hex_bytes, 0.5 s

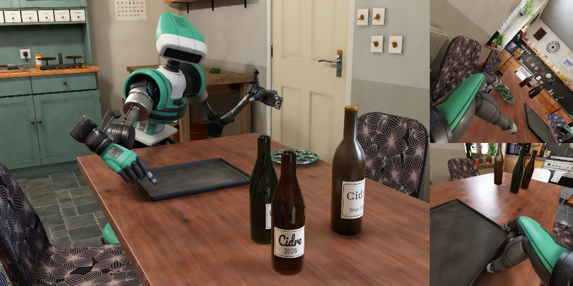R -225 434 1281, 41 85 33, 69 -5 -73, 63, tips 15 -7 124, 16 100 126, 6 43 74, -10 40 66, -21 39 59. L 204 323 1958, -38 13 -91, -92 3 39, 96, tips 15 12 123, 21 -106 124, 4 -106 125, -13 -107 122, -28 -104 102. Camera 1238, -1 25 97, 100 3 0

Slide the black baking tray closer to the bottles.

7F27F1816800800800571800800800800800800800800800800800800800800800800800800800800800000800800800800800800800800800800800800800800800
